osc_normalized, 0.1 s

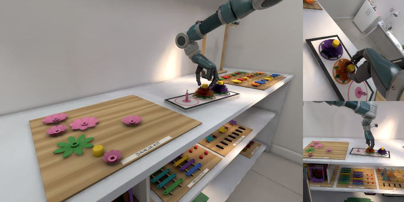R 307 -576 78, 0 0 -100, -100 -8 0, 36, tips 15 21 124, 23 72 125, 6 72 125, -10 39 64, -22 40 57. Base. Camera 100 158 261, 54 -77 -35, -82 -57 -2

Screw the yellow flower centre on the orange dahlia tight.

[0.004, 0.001, 0.006, -0.002, -0.003, 0.112, 0.26, 0.000, 0.000, 0.000, 0.000, 0.000, 0.000, 0.000, 0.000, 0.000, 0.000, 0.001, 0.010, -0.001, -0.007, 0.011, 0.000, 0.000, 0.000]
